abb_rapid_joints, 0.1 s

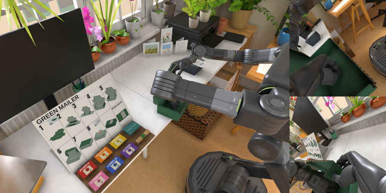R joints 48 36 -50 82 104 -45 25, 534 -52 883, -31 87 -39, 95 26 -17, 20, tips 15 30 124, 21 65 125, 4 66 124, -13 68 122, -28 64 109. L joints 98 20 -136 85 -34 22 111, 454 48 749, 0 7 -100, -1 100 7, 0, tips 14 -55 117, 21 -48 122, 4 -52 122, -12 -59 121, -28 -61 109. Torso joints 270. Base. Camera 52 760 1609, 48 -54 -69, -76 -65 -2
T_ROB_R: MoveAbsJ [47.6,35.6,-49.8,81.8,104.1,-44.9,25.5], vmax, fine, tool0;
T_ROB_R: g_MoveTo 20.3;
T_ROB_R: Set_thumb [15.1,30.4,123.6];
T_ROB_R: Set_index [21.1,65.2,124.7];
T_ROB_R: Set_middle [4.3,66.4,124.4];
T_ROB_R: Set_ring [-12.7,67.6,121.7];
T_ROB_R: Set_little [-28.0,63.7,109.4];
T_ROB_L: MoveAbsJ [97.8,19.6,-136.4,85.5,-34.4,22.3,111.3], vmax, fine, tool0;
T_ROB_L: g_MoveTo 0.0;
T_ROB_L: Set_thumb [13.9,-55.0,117.3];
T_ROB_L: Set_index [21.4,-47.8,121.6];
T_ROB_L: Set_middle [3.5,-51.6,122.0];
T_ROB_L: Set_ring [-12.5,-58.6,121.5];
T_ROB_L: Set_little [-27.8,-60.9,108.9];
Set_torso [270.4];
Set_base [0.0,0.0,0.0];

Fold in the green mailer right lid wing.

T_ROB_R: MoveAbsJ [48.0,35.5,-49.2,80.0,105.1,-46.3,24.2], vmax, fine, tool0;
T_ROB_R: g_MoveTo 21.7;
T_ROB_R: Set_thumb [15.1,30.4,122.6];
T_ROB_R: Set_index [21.1,67.2,124.7];
T_ROB_R: Set_middle [4.3,68.4,124.4];
T_ROB_R: Set_ring [-12.7,69.6,121.7];
T_ROB_R: Set_little [-28.0,66.7,109.4];
T_ROB_L: MoveAbsJ [97.0,19.4,-136.3,84.8,-34.4,22.7,111.0], vmax, fine, tool0;
T_ROB_L: g_MoveTo 7.9;
T_ROB_L: Set_thumb [15.0,-35.0,124.7];
T_ROB_L: Set_index [21.8,-58.2,125.4];
T_ROB_L: Set_middle [3.2,-58.0,125.7];
T_ROB_L: Set_ring [-13.1,-63.9,123.4];
T_ROB_L: Set_little [-28.0,-60.2,108.9];
Set_base [0.1,-0.1,0.0];
